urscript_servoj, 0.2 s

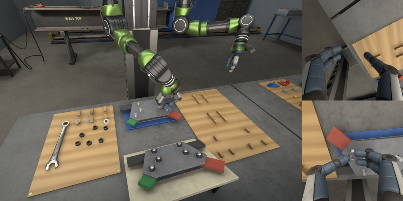R joints -21 9 75 40 -72 102, 485 3 64, 0 0 -100, 0 -100 0, 9, tips 0 -14 129, 12 12 130, -12 13 130. L joints 52 -6 108 40 -97 101, 349 452 164, -1 0 -100, 83 -56 0, 55, tips 0 37 146, 12 -35 146, -12 -36 146. Torso joints 843. Base. Camera 969 -243 537, -74 24 -63, 28 96 4
servoj([-0.3588, 0.1545, 1.3023, 0.6904, -1.2528, 1.7730]) # right
rq_move(236) # right
set_thumb([0.000, -0.014, 0.129]) # right
set_index([0.012, 0.012, 0.130]) # right
set_middle([-0.012, 0.013, 0.130]) # right
servoj([0.9111, -0.0999, 1.8858, 0.7005, -1.7005, 1.7566]) # left
rq_move(144) # left
set_thumb([0.000, 0.037, 0.146]) # left
set_index([0.012, -0.035, 0.146]) # left
set_middle([-0.012, -0.036, 0.146]) # left
set_torso([0.843])
set_base([0.000, 0.000, 0.0000])

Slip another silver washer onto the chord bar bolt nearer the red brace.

servoj([-0.3553, 0.1690, 1.2579, 0.6975, -1.2309, 1.7497]) # right
rq_move(255) # right
set_thumb([0.000, -0.005, 0.124]) # right
set_index([0.012, 0.007, 0.129]) # right
set_middle([-0.012, 0.008, 0.127]) # right
rq_move(143) # left
set_base([0.000, 0.000, 0.0001])
